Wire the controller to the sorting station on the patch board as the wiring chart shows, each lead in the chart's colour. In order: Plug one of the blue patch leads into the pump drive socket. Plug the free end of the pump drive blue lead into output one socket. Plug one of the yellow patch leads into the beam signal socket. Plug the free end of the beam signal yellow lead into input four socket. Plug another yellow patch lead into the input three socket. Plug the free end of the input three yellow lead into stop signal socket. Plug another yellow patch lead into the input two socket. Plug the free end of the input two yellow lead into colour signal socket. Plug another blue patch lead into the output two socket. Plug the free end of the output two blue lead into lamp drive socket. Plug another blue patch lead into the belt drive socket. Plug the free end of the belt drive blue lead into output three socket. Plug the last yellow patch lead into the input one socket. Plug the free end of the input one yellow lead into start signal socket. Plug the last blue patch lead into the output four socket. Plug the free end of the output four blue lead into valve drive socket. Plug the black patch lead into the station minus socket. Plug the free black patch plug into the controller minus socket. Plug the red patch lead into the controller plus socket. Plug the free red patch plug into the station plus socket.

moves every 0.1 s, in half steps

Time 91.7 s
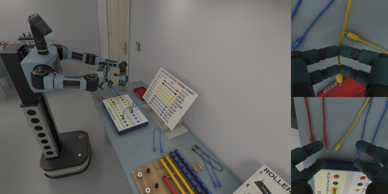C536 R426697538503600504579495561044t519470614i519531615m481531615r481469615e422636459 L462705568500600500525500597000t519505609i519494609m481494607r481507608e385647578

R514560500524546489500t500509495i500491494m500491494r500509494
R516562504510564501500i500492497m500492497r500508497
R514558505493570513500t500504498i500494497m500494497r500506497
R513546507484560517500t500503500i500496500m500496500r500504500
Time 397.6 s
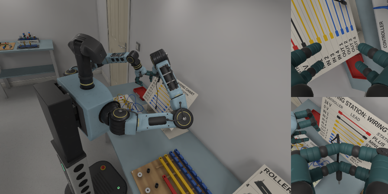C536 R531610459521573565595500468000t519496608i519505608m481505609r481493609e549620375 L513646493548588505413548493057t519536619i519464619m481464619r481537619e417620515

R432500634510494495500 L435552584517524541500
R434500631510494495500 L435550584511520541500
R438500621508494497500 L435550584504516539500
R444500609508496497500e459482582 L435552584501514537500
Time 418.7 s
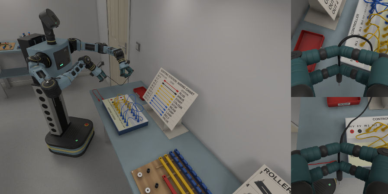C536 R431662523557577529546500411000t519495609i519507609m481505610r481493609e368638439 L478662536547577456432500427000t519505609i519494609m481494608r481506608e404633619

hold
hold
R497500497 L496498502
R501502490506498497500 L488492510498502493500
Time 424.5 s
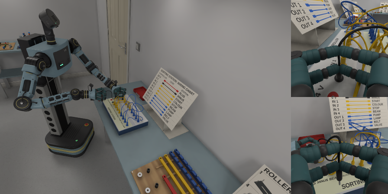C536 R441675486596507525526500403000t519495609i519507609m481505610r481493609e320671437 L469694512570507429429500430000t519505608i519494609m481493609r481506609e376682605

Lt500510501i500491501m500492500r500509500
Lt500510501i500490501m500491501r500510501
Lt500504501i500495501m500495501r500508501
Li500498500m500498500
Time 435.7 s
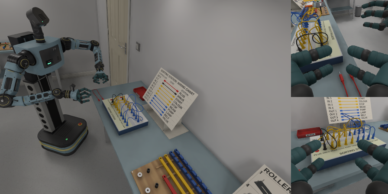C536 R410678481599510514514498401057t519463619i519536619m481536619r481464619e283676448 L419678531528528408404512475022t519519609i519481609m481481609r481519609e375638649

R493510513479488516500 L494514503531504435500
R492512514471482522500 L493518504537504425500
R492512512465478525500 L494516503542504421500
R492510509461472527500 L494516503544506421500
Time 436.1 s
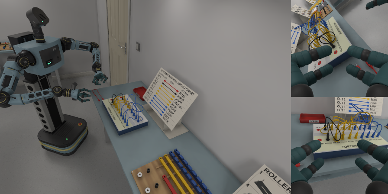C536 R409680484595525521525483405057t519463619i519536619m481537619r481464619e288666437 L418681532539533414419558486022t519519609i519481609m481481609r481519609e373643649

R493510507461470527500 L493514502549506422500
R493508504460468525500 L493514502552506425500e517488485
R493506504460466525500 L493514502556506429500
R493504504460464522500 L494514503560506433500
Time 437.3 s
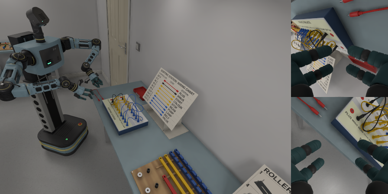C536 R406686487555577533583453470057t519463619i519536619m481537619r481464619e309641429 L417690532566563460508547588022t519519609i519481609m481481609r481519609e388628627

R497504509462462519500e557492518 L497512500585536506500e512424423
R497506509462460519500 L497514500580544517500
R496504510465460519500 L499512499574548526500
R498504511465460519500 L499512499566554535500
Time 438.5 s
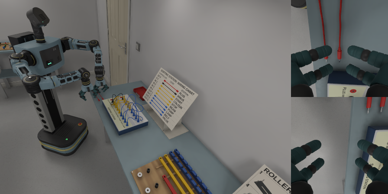C536 R404691492505600504587493550057t519463619i519536619m481537619r481464619e339637445 L416704533500600500583500556022t519519609i519481609m481481609r481519609e391623601

R495506509492486512500 L497556503
R495502506495492506500 L497532503
R497500503
hold
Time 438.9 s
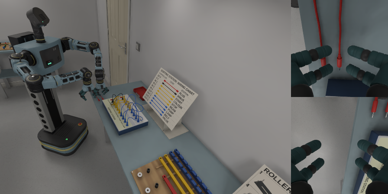C536 R404692493500600500583500556057t519463619i519536619m481537619r481464619e341637448 L416712533500600500583500556022t519519609i519481609m481481609r481519609e390627600

hold
L499516501e498506493
L499532501e498518487
L499544501e497524486
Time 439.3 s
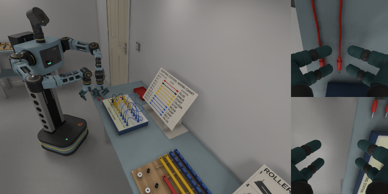C536 R404692493500600500583500556057t519463619i519536619m481537619r481464619e342637448 L416714533500600500583500556022t519519609i519481609m481481609r481519609e390628599

L499542501e497524486
L499532501
L497522500t500495500i500505500m500505500r500495500
L497514500
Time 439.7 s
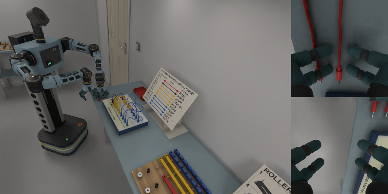C536 R404692493500600500583500556057t519463619i519536619m481537619r481464619e342637448 L416721533500600500583500556018t519517609i519483609m481483609r481517609e390632597

L499510501t500495500i500505500m500505500r500495500
L497506503t500495500i500505500m500505500r500495500
Lt500495500i500505500m500505500r500495500
Lt500495500m500505500r500495500
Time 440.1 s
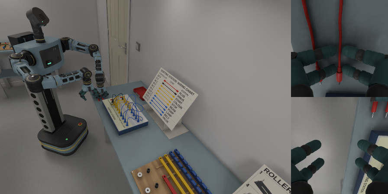C536 R404692493500600500583500556057t519463619i519536619m481537619r481464619e342637448 L416721533500600500583500556005t519510608i519489608m481489608r481511608e390632597

Lt500496501i500504501m500504501r500496501
Lt500496501i500504501m500502501r500498501
Lt500496501i500504501m500499501r500501501
Lt500495500i500505500
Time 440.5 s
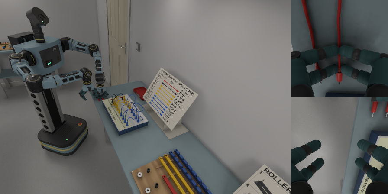C536 R404692493500600500583500556057t519463619i519536619m481537619r481464619e342637448 L416721533501600500583500556000t519506609i519492609m481490609r481510609e390632597

Lt500495500i500505500
Lt500500499i500501500m500501500r500499500
Lt500495495i500509493m500509494r500491494
L499504501t500490490i500516485m500517486r500483486
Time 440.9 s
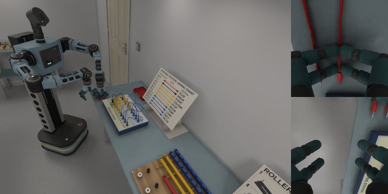C536 R404692493500600500583500556057t519463619i519536619m481537619r481464619e342637448 L416721533500600500583500556000t519506609i519493609m481492608r481509608e390632597

L499496501t500486487i500520480m500520481r500480481
L499488501i500519481
L496482502t500488490i500517484m500515487r500485487
L497476500t500490491i500515487m500513489r500487489
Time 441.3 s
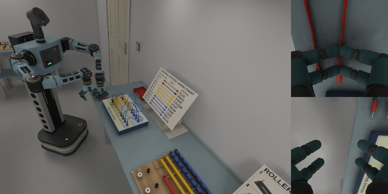C536 R404692493500600500583500556057t519463619i519536619m481537619r481464619e342637448 L416720533500600500583500556000t519505608i519494608m481494607r481506607e390631598

L497472500t500492494i500511491m500509493r500491493
L499480501t500493496i500509494m500507495r500493495
Lt500493495i500510492m500508494r500492494
Li500509493m500508495r500493495
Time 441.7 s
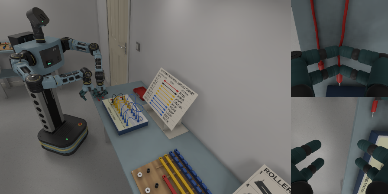C536 R404692493500600500583500556057t519463619i519536619m481537619r481464619e342637448 L416717533500600500583500556000t519505609i519494609m481494607r481507607e390630599

L499498501i500510493
Lt500493495
Lr500492494
Lm500508494
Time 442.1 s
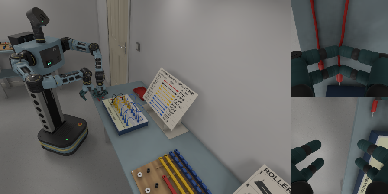C536 R404692493500600500583500556057t519463619i519536619m481537619r481464619e342637448 L416717533500600500583500556000t519505609i519494609m481494608r481507608e390630599

hold
R499500507 L502492504i500510492
R500500517 L506478508
R502502535 L519468521500494500500
R504502551 L538464536500482500500
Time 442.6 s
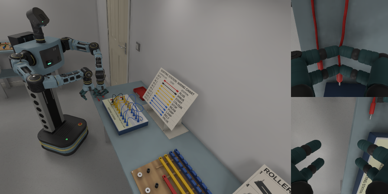C536 R404692495500600500583500555057t519463619i519536619m481537619r481464619e343637449 L417714535500600500582500557000t519505609i519494609m481494608r481507608e391628600

R505504571e532500542 L554468551500466500500e502486527
R508504587e538502555 L564474560500452500500e502488527
R510506597e543500565 L570478566500444500500e501492525
R511506602 L571480567500440500500
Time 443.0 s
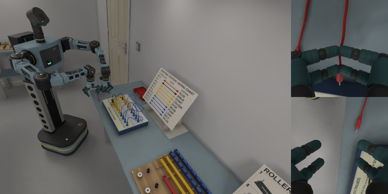C536 R406693509500600500583500556057t519463619i519536619m481537619r481464619e349637458 L428709544500600500565500576000t519505609i519494609m481494608r481507608e391626606

R510504595 L568482565500442500500i500511491m500509493r500491493
R507504583 L565482559500448500500
R505504565 L557486551501460499500i500510492m500508494r500492494
R503502547 L542488540501472499500
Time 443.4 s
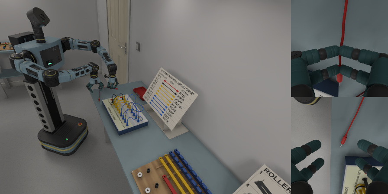C536 R408694523500600499583501555057t519463619i519536619m481537619r481464619e355638469 L439706554500600499540501592000t519505609i519494609m481494608r481507608e391626609

R501500528 L526492525
hold
L502496504501498499500
hold
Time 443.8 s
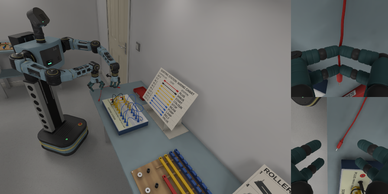C536 R408694528500600500583500556057t519463619i519536619m481537619r481464619e356638472 L444705558500600500532500595000t519505609i519494609m481494608r481507608e391627609

L497498500
hold
R499508501501500496500t500512490i500488490m500488490r500511490
R501520501504502487500
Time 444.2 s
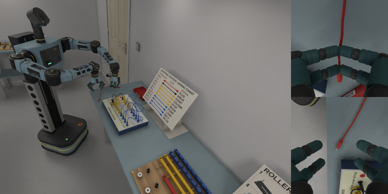C536 R408695528502600500583499555045t519469615i519531615m481531616r481469616e355638472 L444705559500600500531500595000t519505609i519494609m481494608r481507608e391627609

R504538504508512480500t500510491r500510491
R507552504511530477500t500509497i500492496m500492496r500509496
R510562507508548486500t500504499i500497498m500497498r500504498
R513560507504560504500t500505500i500496499m500496499r500504499
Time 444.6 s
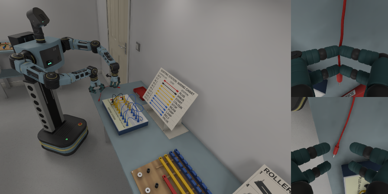C536 R410704529512599503592487538027t519479609i519522609m481523609r481478609e353643470 L444705558500600500531500595000t519505609i519494609m481494608r481507608e391627609

R513552507499558518500t500501500i500497499m500497499r500503499
R509542505498546523500t500505497i500492496m500491496r500508496
R504528504498528517500t500502499i500497499m500497499r500503499
Rt500505497i500493496m500493496r500507496
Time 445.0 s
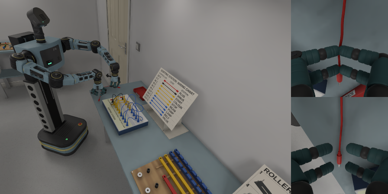C536 R412712530500600500599500513018t519483607i519517607m481517607r481483607e355647479 L444705559500600500531500595000t519505609i519494609m481494608r481507608e391627609

R499502499499504501500t500498502i500502502m500502502r500498502
hold
hold
R497498500
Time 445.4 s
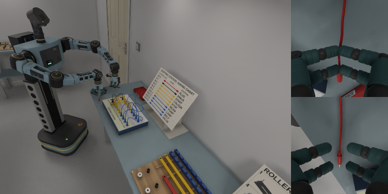C536 R412712530500600500599500512021t519481609i519519608m481518609r481481608e355647480 L444705559500600500531500595000t519505609i519494609m481494608r481507608e391627609

R497506500
R497520500500502500500e500502508
R499534499
R499540499
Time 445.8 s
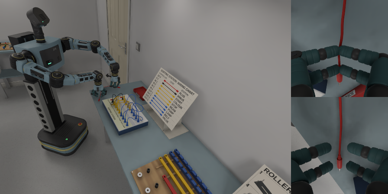C536 R412716530500600500599500511022t519481609i519519609m481519609r481481609e355648481 L444705559500600500531500595000t519505609i519494609m481494608r481507608e391627609

R497536500
R496528499
R496518499t500505500i500495500m500495500r500505500
R497512497
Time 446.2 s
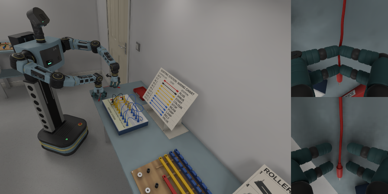C536 R412721530500600500599500511018t519483609i519517609m481517609r481483609e354650482 L444705559500600500531500595000t519505609i519494609m481494608r481507608e391627609

R499506499t500505500m500495500
Rt500505500i500495500m500495500r500505500
R497502500t500505500i500495500m500495500r500505500
Rt500505500m500495500
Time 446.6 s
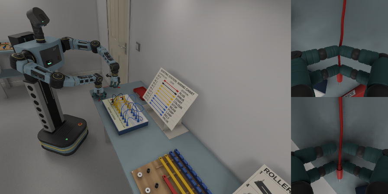C536 R412721530500600500599500511006t519489609i519512609m481511609r481488609e354650483 L444705559500600500531500595000t519505609i519494609m481494608r481507608e391627609

Rt500505500i500495500m500495500r500505500
Rt500505500i500495500m500496500r500504500
Rt500504501m500501501r500499501
Rt500505500i500495500m500501500
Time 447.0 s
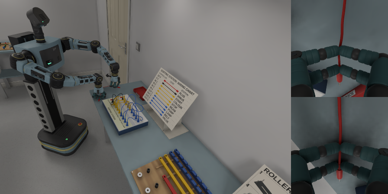C536 R412721530500600500599500511000t519494609i519508609m481509609r481490609e354650482 L444705559500600500531500595000t519505609i519494609m481494608r481507608e391627609

Rt500505500i500495500
Rt500502500i500499500m500499500r500501500
R499500499t500506495i500491493m500491494r500510494
R499498499t500510490i500484485m500484487r500517486
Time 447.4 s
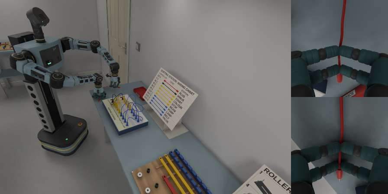C536 R412721530500600500599500511000t519495610i519508610m481508608r481492609e354650482 L444705559500600500531500595000t519505609i519494609m481494608r481507608e391627609

R499492499t500514486i500479479m500480481r500520481
R496482499t500512488i500481482m500484485r500516485
R496476499t500511490i500482484m500485487r500515487
R496472499t500509493i500486488m500488491r500512491
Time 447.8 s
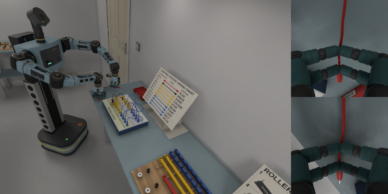C536 R412718530500600500599500511000t519496609i519507609m481506607r481493607e354650481 L444705559500600500531500595000t519505609i519494609m481494608r481507608e391627609

R497476500t500506495i500490492m500492494r500508494
Rm500492494r500508494
hold
Rt500507495
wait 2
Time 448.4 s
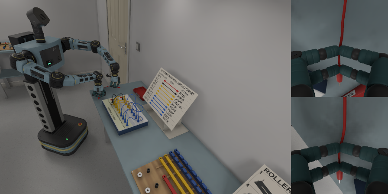C536 R412716530500600500599500511000t519496609i519507609m481506608r481493608e355649481 L444705559500600500531500595000t519505609i519494609m481494608r481507608e391627609

R499488499 L500486500494492497500
R499476499 L506470500489482495500
R499460499 L511450502480466489500e496472543
R498448496501502499500 L514438502470452485500e493466560
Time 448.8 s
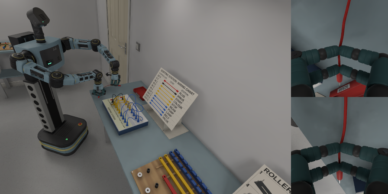C536 R412712530500600500599500511000t519496609i519507609m481506608r481493608e355647480 L446700558505600493518506598000t519505609i519494609m481494608r481507608e391624613

R502434489506506497500 L516434504459438486500e487466575
R507426484513510493500t500507494i500488491m500491493r500509493e499472460 L516434504450432489500t500492494i500511491m500509493r500491493e481480584
R508432480522518485500t500509493i500486489m500489491r500511491 L514440500445430492500t500491493i500513489m500511491r500489491e477492583
R511442477532528478500t500510492i500485487m500487489r500513489 L514442494440432496500t500490491i500515487m500513489r500487489e474498577
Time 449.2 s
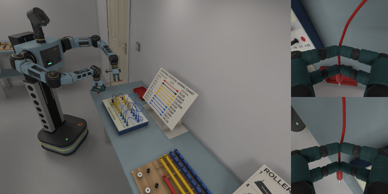C536 R414700528507599508600493503000t519496609i519507609m481506608r481493608e354643473 L449689558520593469480535591000t519505609i519494609m481494608r481507608e387619628

R511456474539534473500t500511490i500483484m500486487r500514487 L511450486436434498500t500489490i500517485m500514487r500486487
R509462473543536472500t500512489i500481482m500484485r500516485 L511454480432438502500t500488489i500518483m500516485r500484485
R509466473544536470500t500513488i500480480m500483483r500517483 L508462471431442506500t500487487i500519480m500517482r500483483
R511470474544536470500 L509470464428444509500
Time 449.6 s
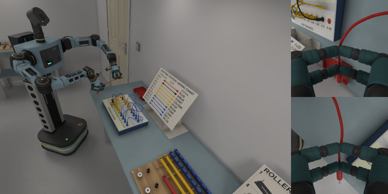C536 R417693524528591529595478477000t519496609i519507609m481506608r481493608e346646457 L452680554536575445449565556000t519505609i519494609m481494608r481507608e383620639

R511474474544536470500 L506480456425448515500m500517483e491522519
R509478476544536470500 L503490450424452519500i500519481
R509480476542534470500 L500496448424458522500t500487488
R509482479540534472500e460522476 L496502444427462525500e501566496
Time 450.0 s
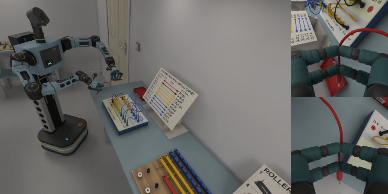C536 R419688520551575542582472451000t519496609i519507609m481506608r481493608e335652447 L454678545547551428431572506000t519505609i519494609m481494608r481507608e382624641

R511482477540534472500t500513488e441534472 L495506441426466526500e491622495
R509482479542534470500e440542479 L497510439424468530500
R509480479543534469500 L504514443422468533500
R512480478543536469500 L510518449422466536500
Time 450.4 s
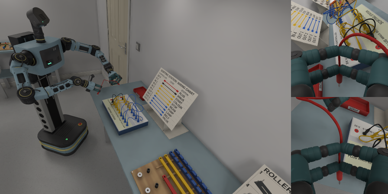C536 R422684516571553546565474428000t519496608i519507609m481506608r481493608e325658443 L454678533554526420421550464000t519505609i519494608m481494608r481507608e379647639

R513480477544536468500 L513524460425464539500
R513478477544536468500m500483483 L515528473428462542500
R513476477543536469500 L522532477440464537500
R515476476540536469500 L532534472456470530500
